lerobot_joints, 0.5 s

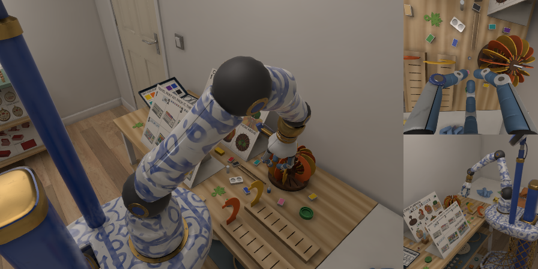R joints 49 34 48 112 -15 40 25, 503 -13 184, 11 25 -96, 93 -36 1, 14, tips 0 -15 147, 13 7 147, -13 8 146. Torso joints 590. Base. Camera -58 -426 821, 44 67 -60, 80 -59 -6
{"j1.pos": 48.8, "j2.pos": 33.8, "j3.pos": 48.4, "j4.pos": 112.3, "j5.pos": -14.6, "j6.pos": 39.5, "j7.pos": 25.3, "grip.pos": 10, "thumb_x.pos": 0.0, "thumb_y.pos": -15.1, "thumb_z.pos": 146.7, "index_x.pos": 13.0, "index_y.pos": 7.4, "index_z.pos": 146.8, "middle_x.pos": -13.0, "middle_y.pos": 7.7, "middle_z.pos": 146.1, "t1.pos": 589.6, "forward.pos": 0.0, "left.pos": 0.0, "turn_left.pos": 0.0}

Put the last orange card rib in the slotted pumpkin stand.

{"j1.pos": 54.1, "j2.pos": 36.3, "j3.pos": 54.3, "j4.pos": 113.1, "j5.pos": -17.1, "j6.pos": 45.9, "j7.pos": 7.8, "grip.pos": 10, "thumb_x.pos": 0.0, "thumb_y.pos": -14.4, "thumb_z.pos": 146.5, "index_x.pos": 13.1, "index_y.pos": 7.4, "index_z.pos": 146.8, "middle_x.pos": -12.4, "middle_y.pos": 7.2, "middle_z.pos": 146.1, "t1.pos": 589.6, "forward.pos": 0.0, "left.pos": 0.1, "turn_left.pos": 0.0}
